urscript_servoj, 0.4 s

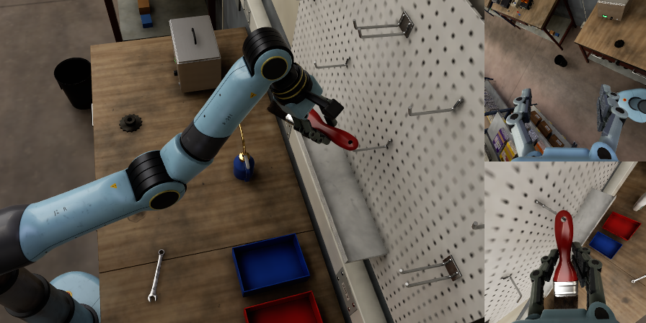R joints 87 33 55 -12 -110 -117, 564 -652 706, 31 -48 -82, -90 13 -41, 26. L joints 52 124 114 -66 95 -5, 255 495 816, 60 23 -77, -20 -89 -42, 104. Torso joints 703. Camera 53 -756 1344, 47 26 -84, 53 -84 4
servoj([1.5169, 0.5819, 0.9647, -0.2178, -1.9215, -2.0405]) # right
rq_move(192) # right
servoj([0.9062, 2.1630, 1.9865, -1.1548, 1.6514, -0.0911]) # left
rq_move(0) # left
set_torso([0.703])

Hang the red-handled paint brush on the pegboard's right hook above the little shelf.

servoj([1.4881, 0.5907, 0.9516, -0.2001, -1.8887, -2.0184]) # right
rq_move(253) # right
servoj([0.9071, 2.1612, 1.9863, -1.1562, 1.6528, -0.0911]) # left
